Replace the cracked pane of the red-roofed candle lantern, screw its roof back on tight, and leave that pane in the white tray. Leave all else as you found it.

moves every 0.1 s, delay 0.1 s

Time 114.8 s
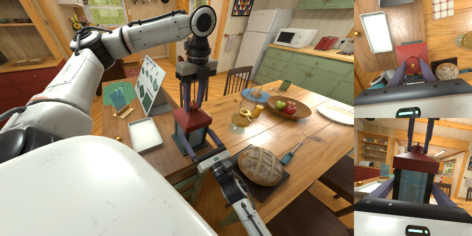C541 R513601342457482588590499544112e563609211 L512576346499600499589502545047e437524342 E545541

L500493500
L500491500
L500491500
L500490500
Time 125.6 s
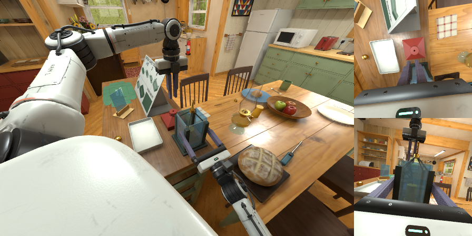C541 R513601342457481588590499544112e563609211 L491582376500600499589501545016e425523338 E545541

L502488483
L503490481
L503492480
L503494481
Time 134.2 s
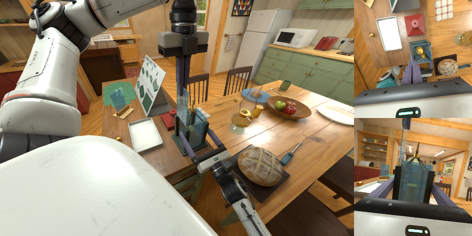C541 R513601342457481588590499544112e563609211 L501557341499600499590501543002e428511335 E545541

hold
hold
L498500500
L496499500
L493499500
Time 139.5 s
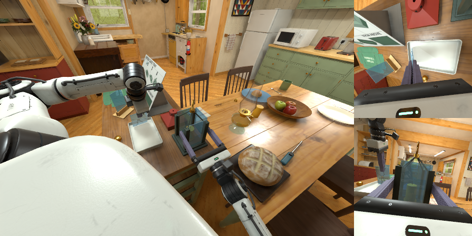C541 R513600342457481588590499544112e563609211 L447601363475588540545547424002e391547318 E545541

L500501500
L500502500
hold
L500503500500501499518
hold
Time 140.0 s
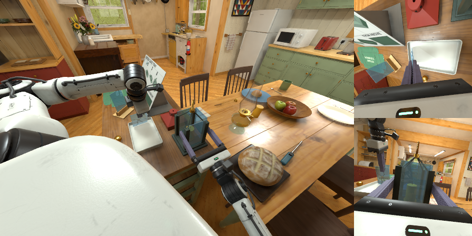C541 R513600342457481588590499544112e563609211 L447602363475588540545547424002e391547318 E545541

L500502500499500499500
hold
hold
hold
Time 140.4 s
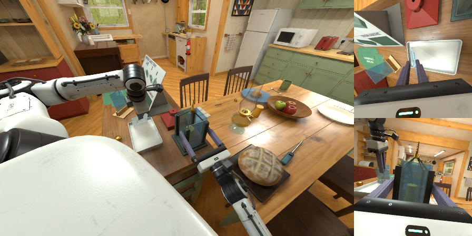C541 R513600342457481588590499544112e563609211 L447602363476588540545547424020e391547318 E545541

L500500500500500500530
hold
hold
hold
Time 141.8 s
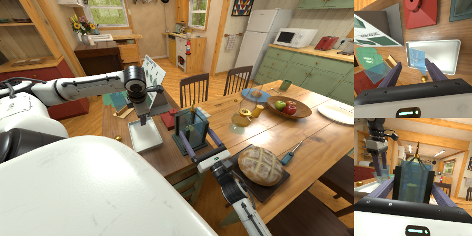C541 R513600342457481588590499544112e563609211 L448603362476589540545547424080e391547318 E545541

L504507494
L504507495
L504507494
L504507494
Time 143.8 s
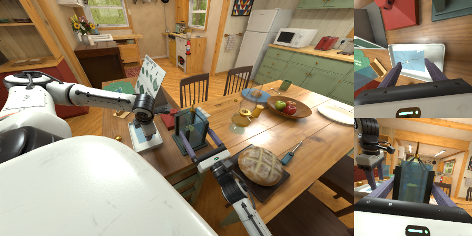C541 R513600342457482588590499544112e563608211 L453621352476588540545547424080e395544323 E545541

L501503499
hold
L500501500
hold
hold
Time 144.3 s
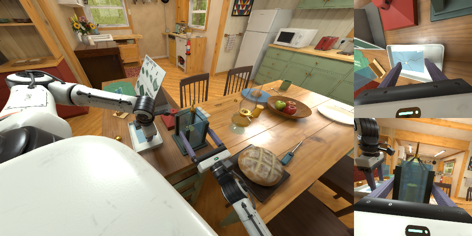C541 R513600342457482588590499544112e563608211 L454622352476589540545547424080e396544324 E545541

L499497501
L499494501
L499492501500499500500
L499489502499498499500
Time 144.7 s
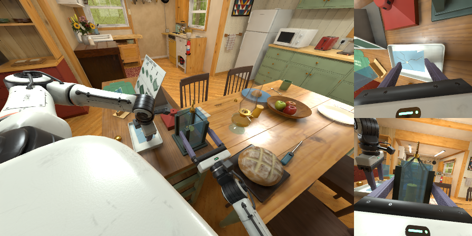C541 R513600342457481588590499544112e563609211 L453620352476589540545546424080e396544324 E545541

L497487504498497498500
L495485506498496497500
L493483508498495497500e493500492
L492481509497494497500
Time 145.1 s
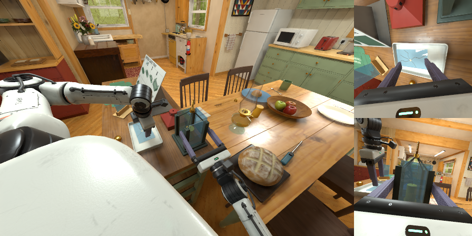C541 R513600342457481588590499544112e563609211 L452614354477590536550543425080e393545321 E545541

L491483510497493497500
L489484510497493497460
L489484511497494497460
L489484513497494497460
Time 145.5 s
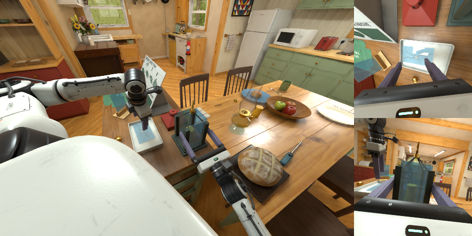C541 R513601342457482588590499544112e563609211 L448608359479593529560536428076e390547318 E545541

L488485514497493497460
L488485513497493497476
L488486513498494496500
L487487513498494497500
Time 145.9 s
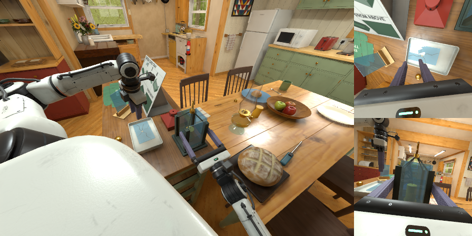C541 R513601342457482588590499544112e563609211 L443601364481596523568529433030e389548316 E545541

L487488513497494497500
L487489514497494497500
L486489514497493497500
L487489513497493497500
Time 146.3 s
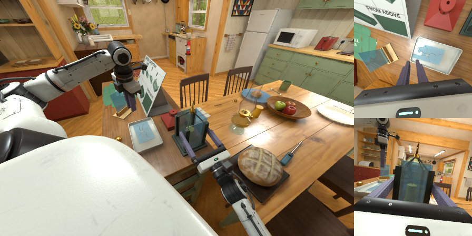C541 R513601342457481588590499544112e563609211 L437595370485597516576522439020e389548316 E545541

L487490514497494497500
L486491515498494497500
L485491515498494497500
L485491515497493497500
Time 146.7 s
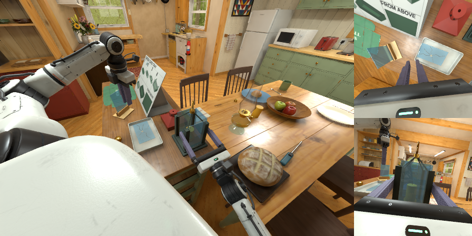C541 R513601342457481588590499544112e563609211 L431591377489599510583515446020e390547317 E545541

L486492515497493497500
L486492515498494497500
L485493515498494497500
L484494515497494497500
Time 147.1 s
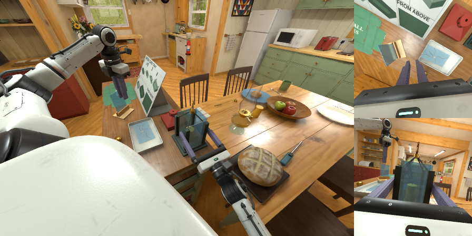C541 R513601342457481588590499544112e563609211 L425587383494600505588508454020e392544319 E545541

L484494515497494497500
L485495515498494497500
L484496516499496498500
L482497517500498500500
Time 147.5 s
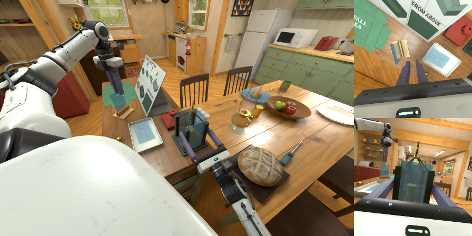C541 R513601342457481588590499544112e563609211 L418585390499600500592501462020e395541323 E545541

L483497517
L484498516
L484500515
L486502513
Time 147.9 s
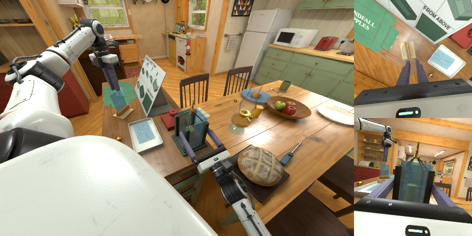C541 R513601342457482588590499544112e563609211 L410584397499600499593501463020e399538327 E545541

L489503511
L491503510
L494503508
L496503505
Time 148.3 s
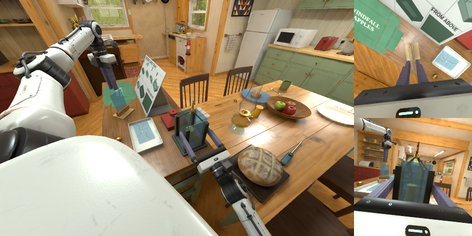C541 R513601342457481588590499544112e563609211 L406585402499600499593501463020e404536330 E545541

hold
L499500501
hold
L500500500
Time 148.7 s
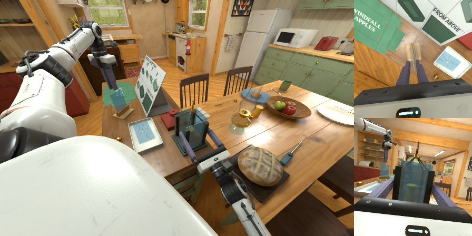C541 R513601342457481588590499544112e563609211 L405585403498600500593501463020e405535331 E545541

L500501500
L500503500
L500506501
L501509501
L501510501
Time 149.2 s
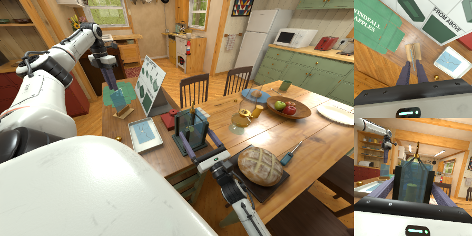C541 R513601342457482588590499544112e563609211 L405587403498600500593502463020e405535331 E545541

L501510500
L501510500
L501511500500499500500
L500511500
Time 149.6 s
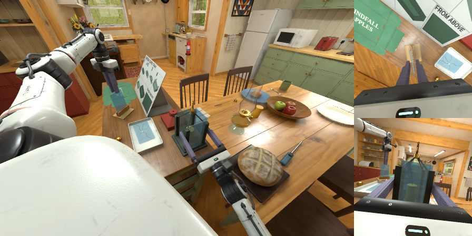C541 R513601342457481588590499544112e563609211 L405591403498600500593502463020e404537330 E545541

L500511501
L500511501
L500509500
L500507500
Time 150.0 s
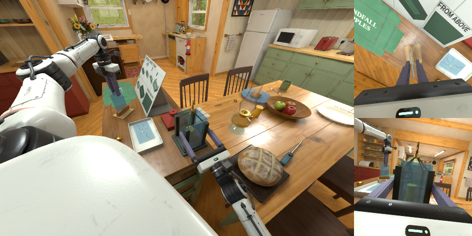C541 R513601342457482588590499544112e563609211 L406596403498600500593502464020e403538330 E545541

hold
hold
hold
L501500500500500500480
hold
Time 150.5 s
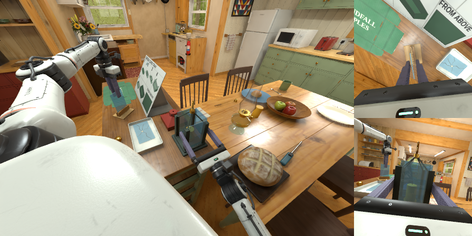C541 R513601342457481588590499544112e563609211 L406598403498600500593502464020e403538330 E545541

L500500500
hold
hold
hold
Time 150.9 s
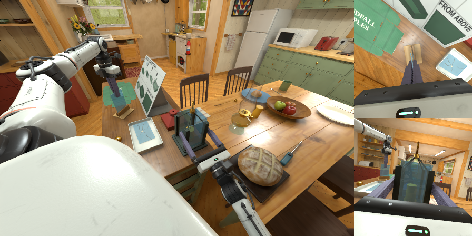C541 R513601342457482588590499544112e563609211 L406598403498600500593501464003e403538330 E545541

L500499500
L500498500
L500495500
L500492500
L500491500
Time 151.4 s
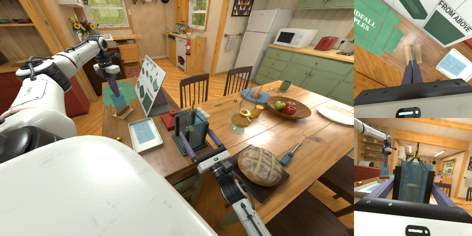C541 R513601342457481588590499544112e563609211 L406597403498600500593501464002e403538330 E545541

L501490500
L501491500
L500492500
L499492500
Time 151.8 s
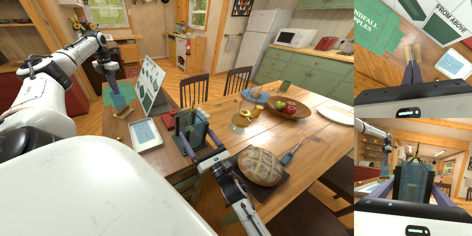C541 R513601342457481588590499544112e563609211 L406593403498600500593502464002e404537330 E545541

L500491500
L500491500
L500491500
L500492500
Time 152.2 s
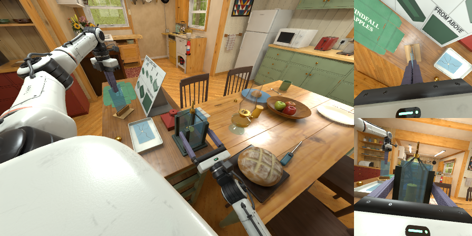C541 R513601342457482588590499544112e563609211 L406589403498600500593501464002e405536331 E545541

L500494500
L500497500
hold
L500499500
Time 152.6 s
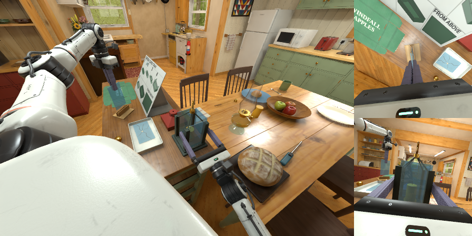C541 R513601342457481588590499544112e563609211 L406587403498600500593502464002e405536331 E545541

hold
hold
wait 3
Le501506501
hold
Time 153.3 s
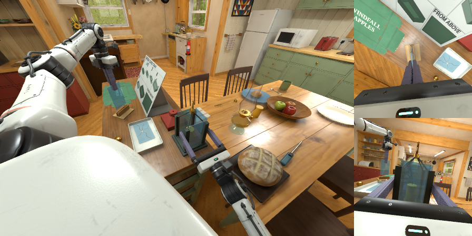C541 R513601342457481588590499544112e563609211 L406587403498600500593502464002e405535331 E545541

Le501506501
Le502505502
hold
Le501505502
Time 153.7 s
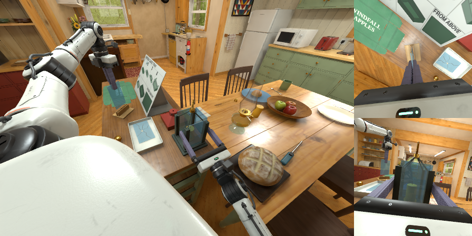C541 R513600342457482588590499544112e563608211 L406586403498600500593501464002e406537332 E545541

Le502507501
Le502507501
Le502506501
Le502506501
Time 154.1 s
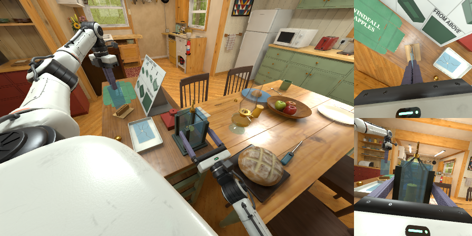C541 R513600342457482588590499544112e563608211 L406586403498600500593502464002e407538332 E545541

Le502506501
Le502506501
Re500499500 Le510518506
Le510518506
Re500499500 Le509515505
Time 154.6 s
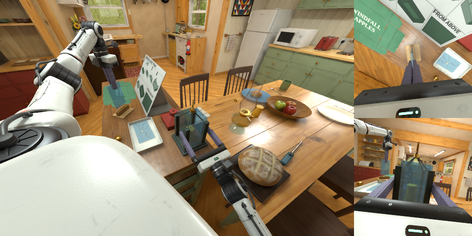C541 R513601342457482588590499544112e563609211 L406586403498600500593502463002e408541333 E545541

L500501499
L503499497500499500500
L505498495500498500500
L505498494500498499500
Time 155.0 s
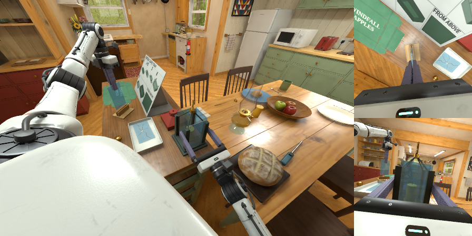C541 R513601342457482588590499544112e563609211 L407586402498600500593502464002e410545334 E545541

L507498492500497499500
L510497491500496500500
L512497490500496500500
L513497489500496499500
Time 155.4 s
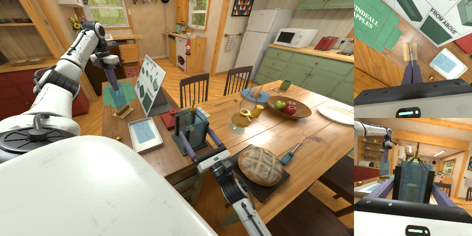C541 R513601342457481588590499544112e563609211 L410585399498600500595502469002e405546331 E545541

L514497487500495499500
L517496485500494499500
L518495485499494499500
L518495485499494499500
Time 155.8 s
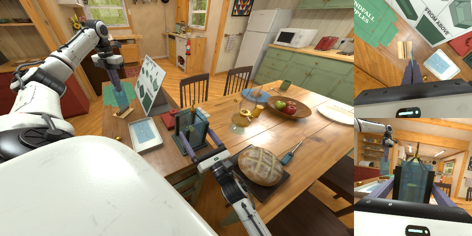C541 R513601342457481588590499544112e563608211 L417584393498600500597502477002e399542326 E545541

L518495485500494499500
L518495484500493500500
L519495484499493499500
L519495485499494499500
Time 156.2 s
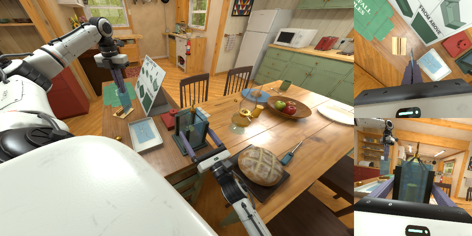C541 R513601342457481588590499544112e563608211 L425582387498600500599502487002e395536323 E545541

L519494485500494500500
L518494486500494500500
L518494486500494499500
L519493486500494499500
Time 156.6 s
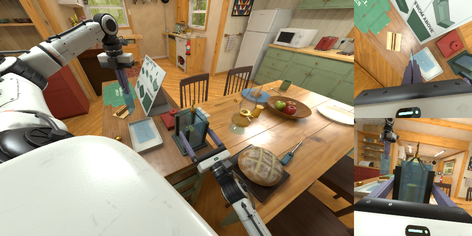C541 R513601342457481588590499544112e563609211 L434579380498600500600502497002e394534321 E545541

L518492485500494500500
L519493486499494500500
L518493487499494499500
L515495489499495499500e504505505
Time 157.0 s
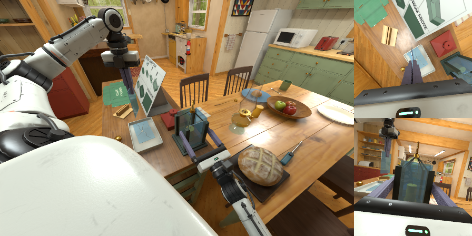C541 R513601342457481588590499544112e563609211 L442576374499600499600501506002e395536323 E545541

Re500499500 L511495490500495500500e500493499
L512495490500495500500e498479495
L517493488500495500500
L520491486500495500500e501465494
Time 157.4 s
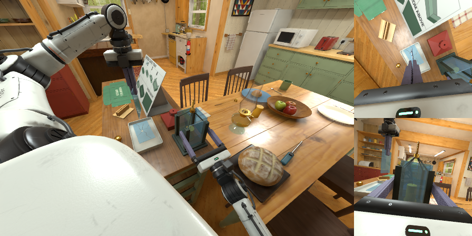C541 R513600342457481588590499544112e563608211 L448574370499600499599501514002e395534323 E545541

L520491486500494499500e502466493
L518492486500493499500e504471494
L518493487500494499500
L518492488500494499500
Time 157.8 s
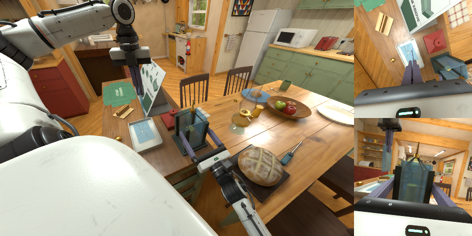C541 R513601342457481588590499544112e563609211 L457571364498600499597502523002e396520320 E545541

L518492487499494500500
L518492487499494500500
L518492488500493499500
L518491488500493499500
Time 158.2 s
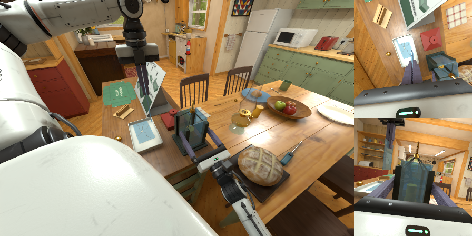C541 R513601342457481588590499544112e563609211 L465567358498600498595502532002e400511319 E545541

L519491487500494500500
L519491487500494500500
L518491487500495499500
L518492487500497499500
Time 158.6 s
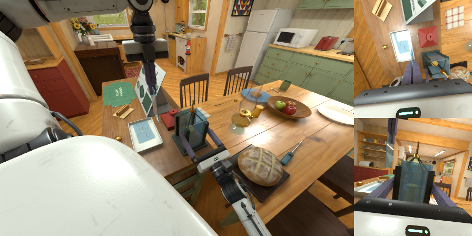C541 R513601342457481588590499544112e563609211 L473564352499600499591502541002e405503319 E545541

L519492488
L519492488
L520491488
L520491489e515491502
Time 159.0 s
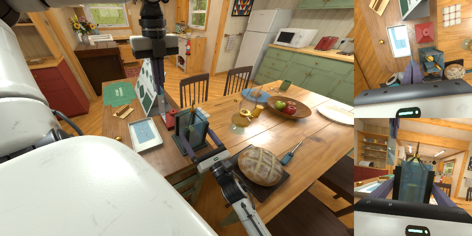C541 R513601342457481588590499544112e563609211 L482560347499600499590501543002e410497318 E545541

L520491489
L520492490
L519493491
L518496493
